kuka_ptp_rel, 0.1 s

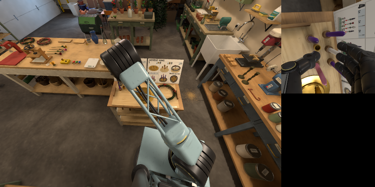R joints -60 52 -19 92 18 15 35, 662 588 167, 39 19 -90, 92 -4 39, 40, tips 0 -32 176, 30 30 178, 0 31 178, -30 30 178. Torso joints 705. Camera 9 220 964, 55 13 -83, 23 -97 0

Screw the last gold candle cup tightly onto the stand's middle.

PTP_REL {A1 1.54, A2 0.35, A3 1.83, A4 -0.25, A5 -1.00, A6 -0.41, A7 -1.24}
GRIP(40.3)
